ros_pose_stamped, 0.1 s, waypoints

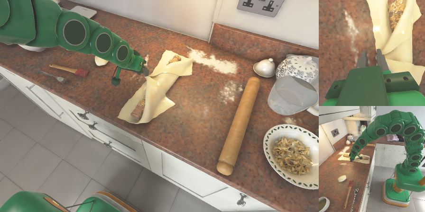R 743 29 952, 48 -12 -87, 6 -98 17, 26. Camera 336 -289 1481, 46 28 -84, 48 -88 -3
pose: {position: {x: 0.7428, y: 0.0286, z: 0.9519}, orientation: {x: 0.965, y: 0.050, z: 0.246, w: 0.073}}
gripper: {position: 0.0263}

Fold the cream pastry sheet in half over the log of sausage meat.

pose: {position: {x: 0.7611, y: 0.0158, z: 1.0019}, orientation: {x: 0.970, y: 0.044, z: 0.238, w: 0.034}}
gripper: {position: 0.0358}
